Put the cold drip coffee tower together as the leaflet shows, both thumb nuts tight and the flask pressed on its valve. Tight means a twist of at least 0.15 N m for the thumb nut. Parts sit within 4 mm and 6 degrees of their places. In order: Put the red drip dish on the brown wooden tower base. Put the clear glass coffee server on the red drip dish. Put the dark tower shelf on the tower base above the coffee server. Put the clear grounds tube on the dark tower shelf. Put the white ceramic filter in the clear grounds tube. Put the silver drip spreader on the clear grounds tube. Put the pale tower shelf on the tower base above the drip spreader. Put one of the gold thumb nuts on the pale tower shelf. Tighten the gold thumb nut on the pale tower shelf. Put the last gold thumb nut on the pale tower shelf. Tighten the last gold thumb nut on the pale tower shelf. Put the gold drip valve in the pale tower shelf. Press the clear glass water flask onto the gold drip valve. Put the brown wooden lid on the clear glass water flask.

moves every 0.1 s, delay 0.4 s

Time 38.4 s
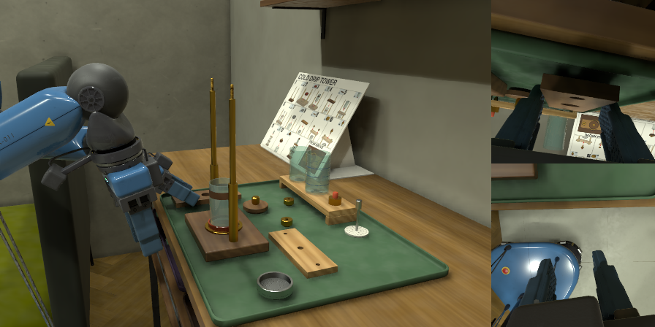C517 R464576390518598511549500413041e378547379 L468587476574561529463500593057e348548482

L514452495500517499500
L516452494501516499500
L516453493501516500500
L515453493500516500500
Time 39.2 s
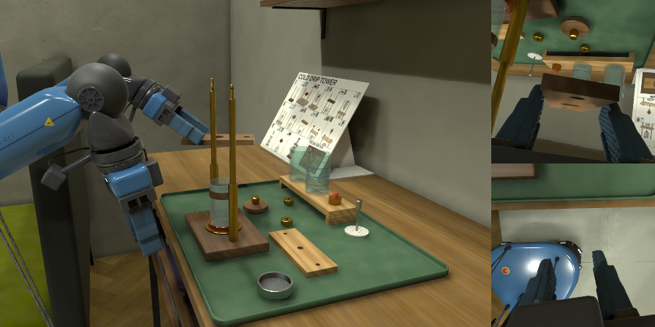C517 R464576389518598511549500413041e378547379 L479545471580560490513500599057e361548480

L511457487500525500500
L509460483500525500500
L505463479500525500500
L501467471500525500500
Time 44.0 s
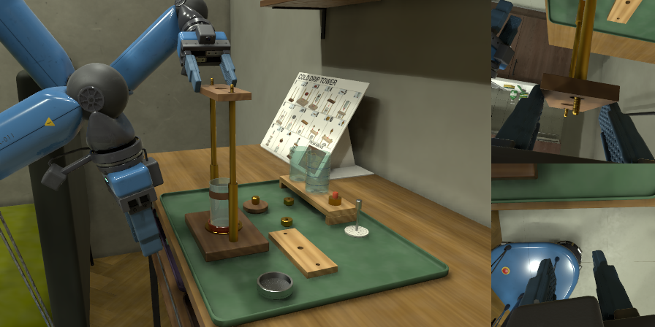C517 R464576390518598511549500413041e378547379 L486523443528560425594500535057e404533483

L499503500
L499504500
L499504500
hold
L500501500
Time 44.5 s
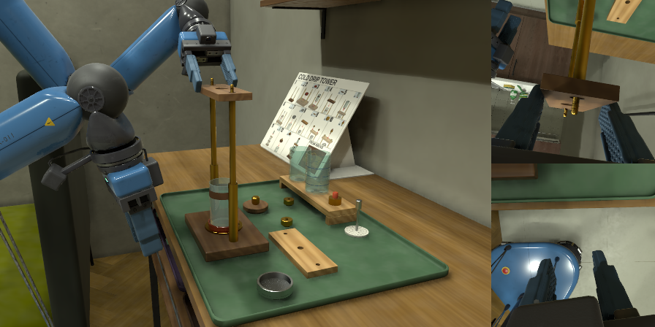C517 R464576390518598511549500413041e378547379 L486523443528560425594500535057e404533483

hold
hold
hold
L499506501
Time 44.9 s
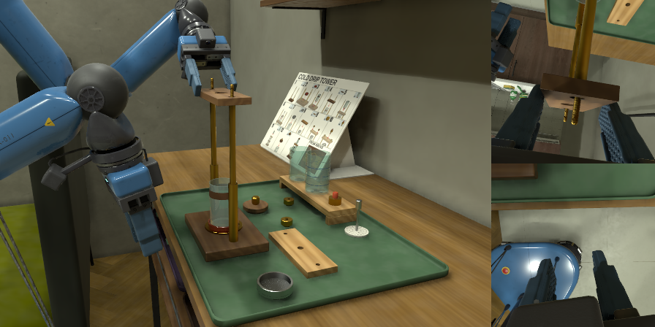C517 R464576390518598511549500413041e378547379 L486525443528560425594500535057e403534483

L499513501
L500517500
L500520500
L499522500
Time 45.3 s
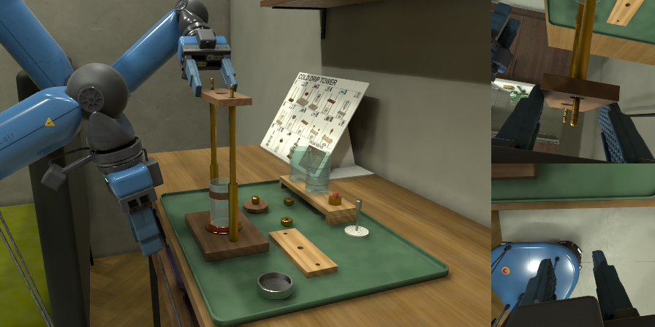C517 R464576389518598511549500413041e378547379 L486526443528560425594500535057e402534483

L500521500
L500522500
L500522500
L500522500
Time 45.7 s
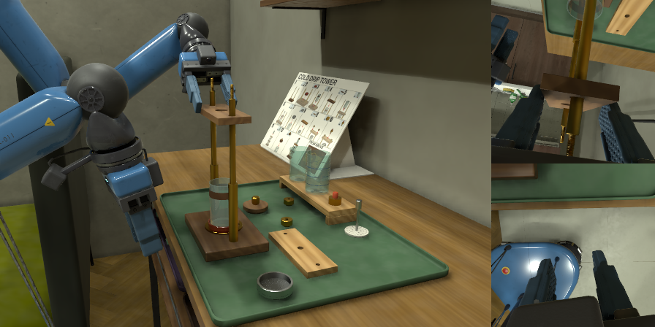C517 R464576390518598511549500413041e378547379 L486535443528560425594500535057e399536483

L500522500
L500522500
L499521500
L499520500
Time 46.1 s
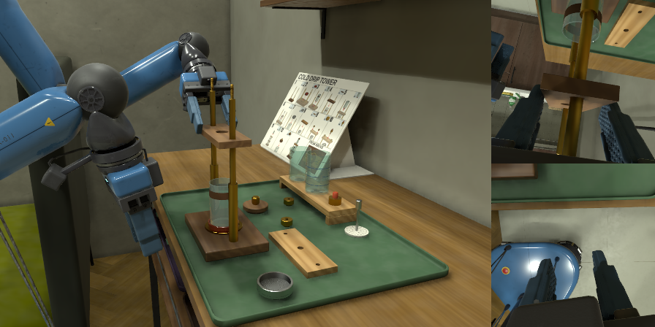C517 R464576390518598511549500413041e378547379 L486545443528560425594500535057e395538483

L499518500
L500513500
L500510500
hold
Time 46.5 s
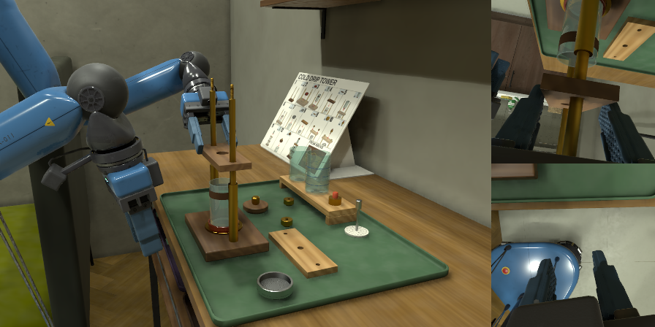C517 R464576390518598511549500413041e378547379 L486555443528560425594500535057e392540483

hold
hold
L499500500500500500515
hold
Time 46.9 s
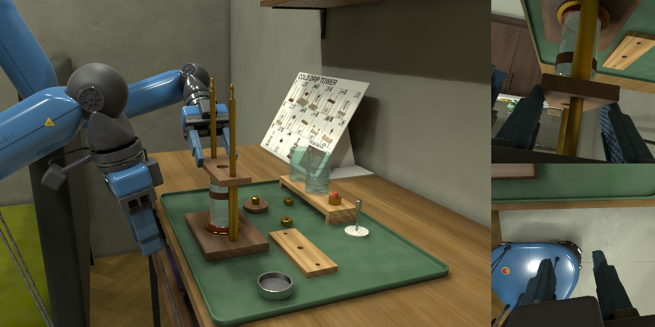C517 R464576390518598511549500413041e378547379 L486559443528560425594500535057e391540483

hold
L500500500
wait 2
L498497505
L496493513
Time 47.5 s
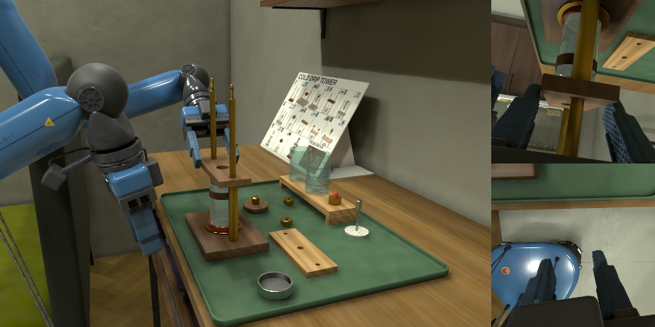C517 R464576389518598511549500413041e378547379 L486559443528560425594500535072e391540483

L493490520
L491489524
L494491525504503502500
L500495523512509504500
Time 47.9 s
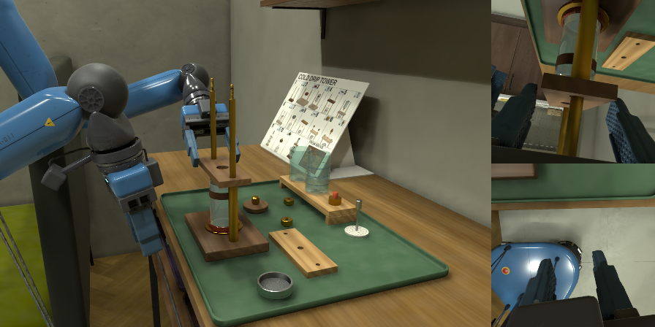C517 R464576389518598511549500413041e378547379 L485558446528560425594500535072e391540484

L512499523517513504500
L524503526520515504500
L531504528521517504500
L534503528521517503500
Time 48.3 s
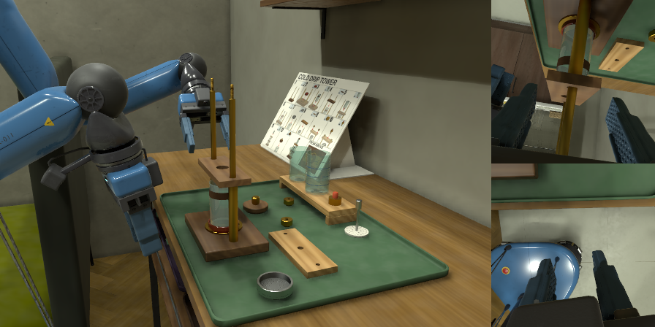C517 R463576390518598511549500413041e378547379 L483554458520569430596499527072e394539487

L531502527520517500493
L525501525520518498500
L519499522520518497500
L515498520519519496500
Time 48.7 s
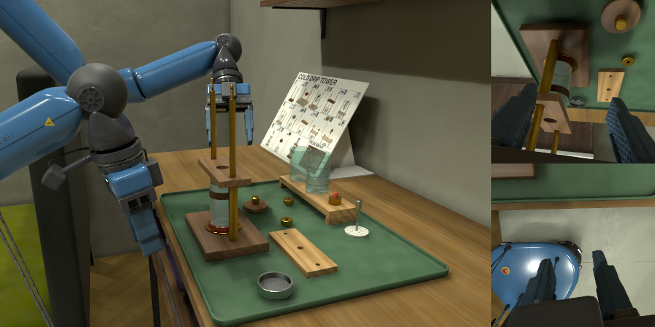C517 R464576390518598511549500413041e378547379 L497556471500588452600500501072e416523489

L512498519518519495500
L511498517518519494500
L511497517517520492500
L513497517516520491500
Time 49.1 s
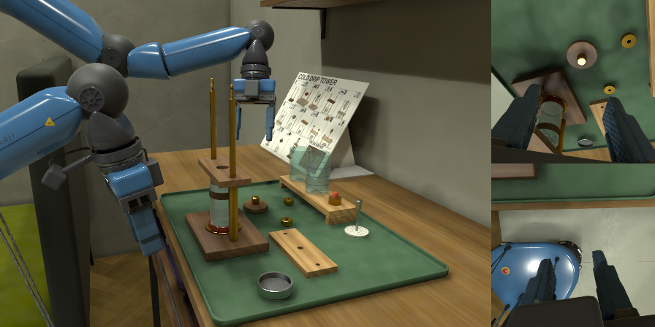C517 R464576390518598511549500413041e378547379 L504556480494597476597500476065e429509487

L516498517515520490500
L520498517514520489500
L524500516513519488500
L526502515512519487500
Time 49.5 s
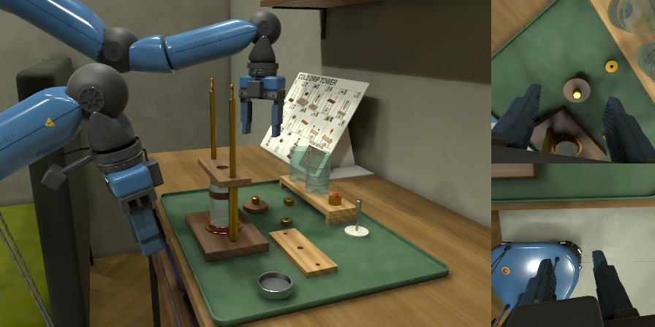C517 R464576389518598511549500413041e378547379 L509555487502600503585500448065e429508483

L526504513511520486500
L525506511510520485500
L522509509509519485500
L518512506507518485500
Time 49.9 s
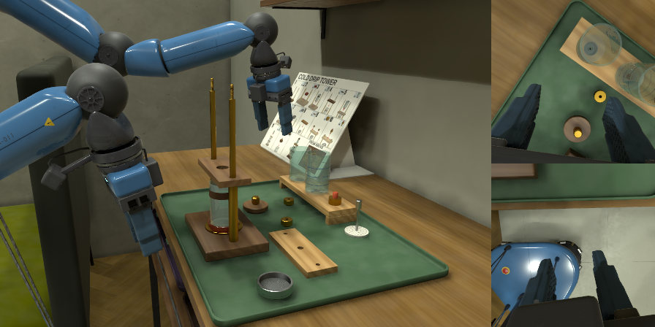C517 R464576389518598511549500413041e378547379 L520555495523595519565500424065e427511482

L511510503504513488500
L504505501502506494500
hold
hold
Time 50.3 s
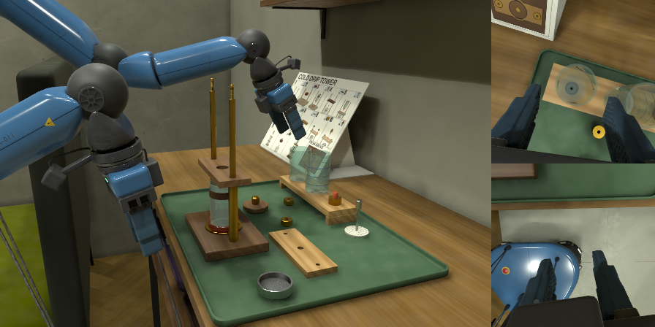C517 R464576389518598511549500413041e378547379 L529559499549585522540501408065e422518483

hold
hold
L502506500
L503512501499500500500
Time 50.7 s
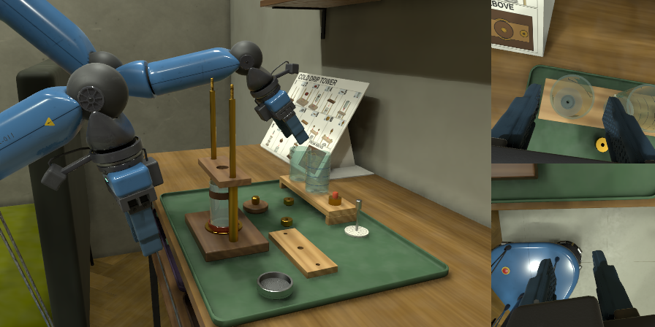C517 R464576389518598511549500413041e378547379 L531560499554582520535500406065e420520483

L505515502
L506517502
L506518501
L505517502
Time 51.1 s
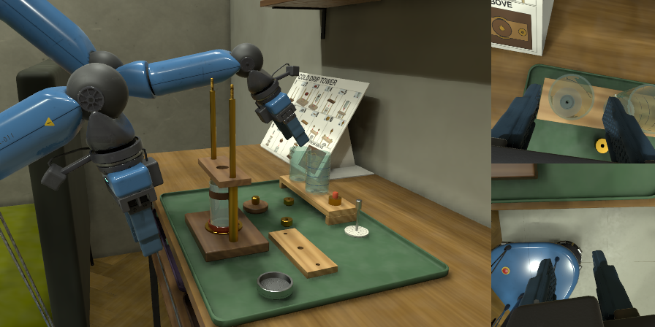C517 R464576390518598511549500413041e378547379 L532564500554582520535500406065e420520484

L504513502
L502510501
hold
L500500500
